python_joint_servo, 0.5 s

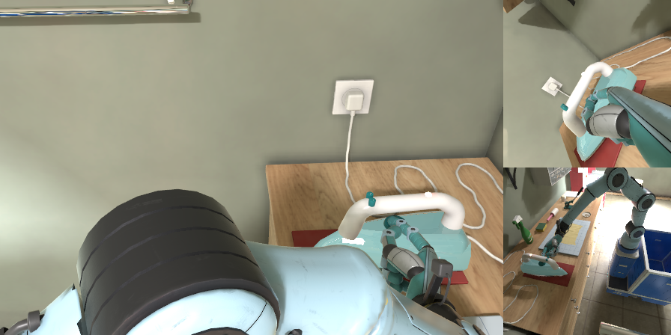R joints -19 8 41 88 92 66 -41, 747 441 96, -61 77 -18, 79 58 -21, 0, tips 39 93 112, 34 132 144, 6 48 76, -12 45 70, -26 44 65. Camera 515 -120 680, 5 80 -60, 100 -6 0
arm.servo_j([-0.337, 0.131, 0.717, 1.532, 1.605, 1.150, -0.710])
arm.gripper.move(0.000)
arm.move_thumb(0.039, 0.093, 0.112)
arm.move_index(0.034, 0.132, 0.144)
arm.move_middle(0.006, 0.048, 0.076)
arm.move_ring(-0.012, 0.045, 0.070)
arm.move_little(-0.026, 0.044, 0.065)

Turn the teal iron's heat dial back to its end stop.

arm.servo_j([-0.332, 0.135, 0.716, 1.533, 1.589, 1.156, -0.701])
arm.move_thumb(0.040, 0.093, 0.113)
arm.move_index(0.031, 0.129, 0.145)
arm.move_little(-0.026, 0.045, 0.066)
